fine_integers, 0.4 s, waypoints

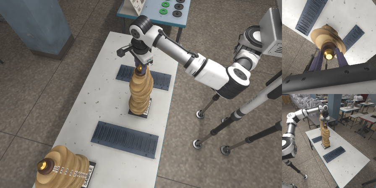R 724 219 431, 1 0 -100, 76 -65 1, 39. Base. Camera 605 687 1057, 11 -47 -88, -97 -25 1
72417,21863,43107,28455,13162,42,3912,0,0,0

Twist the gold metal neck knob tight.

72467,21835,43032,20156,24054,60,3912,-10,-6,-2
